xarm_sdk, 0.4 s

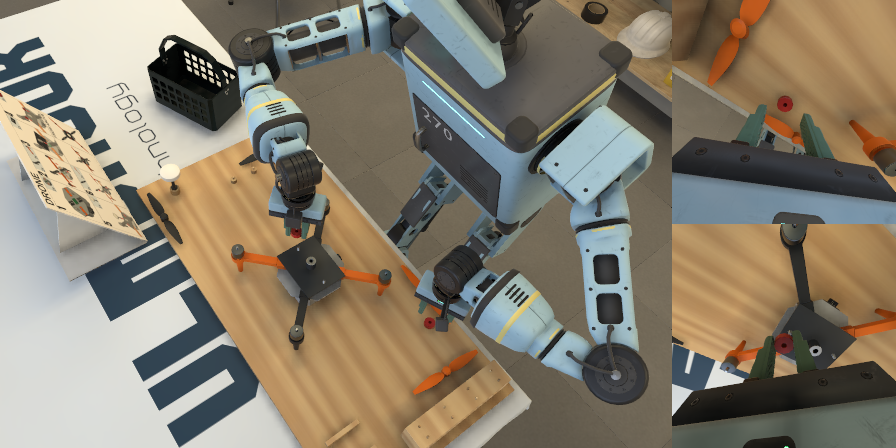R 432 -92 897, 1 0 -100, -69 73 -1, 24. L 272 213 818, -1 0 -100, 42 -91 0, 48. Base. Camera 815 453 1946, -37 -41 -83, -81 59 7
right.set_servo_cartesian([432.2, -92.2, 896.5, -179.7, 0.5, -136.7])
right.set_gripper_position(188)
left.set_servo_cartesian([272.5, 213.4, 817.6, 180.0, 0.4, 24.9])
left.set_gripper_position(373)
base.move(0.0, 0.0, 0.0)

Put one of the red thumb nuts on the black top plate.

right.set_servo_cartesian([426.8, -89.9, 877.1, -179.9, 0.3, -135.1])
right.set_gripper_position(1)
left.set_servo_cartesian([272.8, 213.4, 817.8, 179.9, 0.4, 24.8])
base.move(-0.1, 0.1, 0.0)
